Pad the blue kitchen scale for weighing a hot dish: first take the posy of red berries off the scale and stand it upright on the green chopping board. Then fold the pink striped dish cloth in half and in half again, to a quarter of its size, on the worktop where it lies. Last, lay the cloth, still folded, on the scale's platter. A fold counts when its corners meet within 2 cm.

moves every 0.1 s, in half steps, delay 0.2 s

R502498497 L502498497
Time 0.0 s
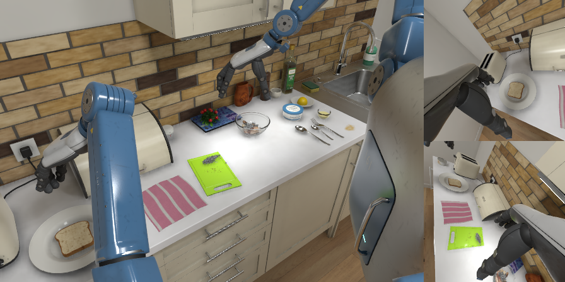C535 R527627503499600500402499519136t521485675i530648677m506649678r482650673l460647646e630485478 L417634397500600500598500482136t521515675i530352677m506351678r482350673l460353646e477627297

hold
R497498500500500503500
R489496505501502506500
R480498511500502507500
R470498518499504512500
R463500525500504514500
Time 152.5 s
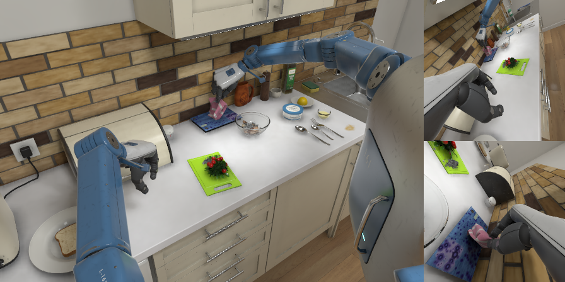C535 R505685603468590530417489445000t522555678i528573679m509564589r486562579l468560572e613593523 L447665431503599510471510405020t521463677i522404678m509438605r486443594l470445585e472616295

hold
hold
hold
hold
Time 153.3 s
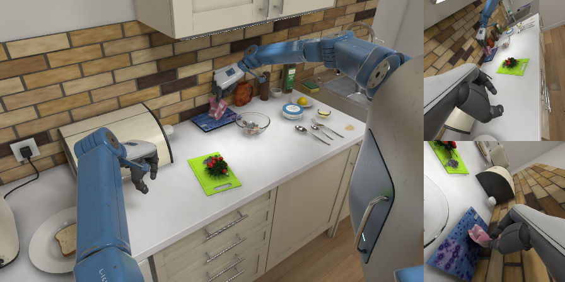C535 R505685603469590531417490446000t518556678i527573678m509564589r486562579l468560572e613593523 L447665431503599510471510405020t521463677i522404678m509438605r486443594l470445585e472616296

hold
hold
hold
hold
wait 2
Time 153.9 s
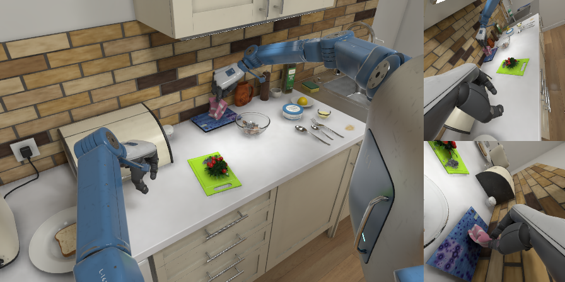C535 R505685603469590531417490446000t518556678i527573678m509564589r486562579l468560572e613593523 L447665431503599510471510405020t521463677i522404678m509438605r486443594l470445585e472616296

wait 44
R505496496
R517500500
R533504506499500502500
R542506510t505525492i501477491
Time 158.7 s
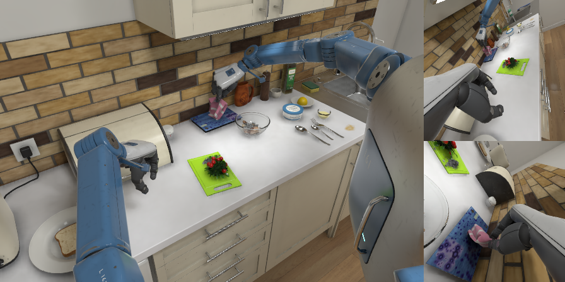C535 R505685603469590531417490445000t518556678i527573678m509564589r486562579l468560572e613593523 L447665431503599510471510405020t521463677i522404678m509438605r486443594l470445585e472616295

R544508511499500502500t505523493i501479492
R540508509499500502500t504523492
R536508508e491532496
R523502502e495530494
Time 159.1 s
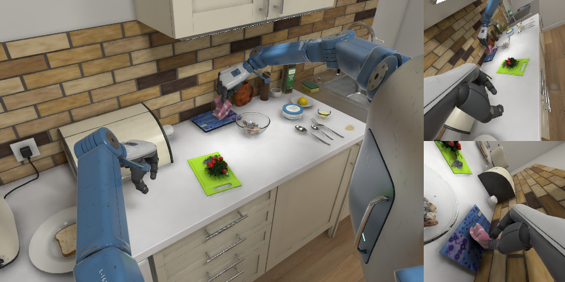C535 R513687605468590530417489446000t519556678i528573679m509564589r486562579l468560572e615593523 L447665431503599510471510405020t521463677i522404678m509438605r486443594l470445585e472616295

Rt505525491i501477490e490526498
Rt504523492i500479491
hold
Ri504479492
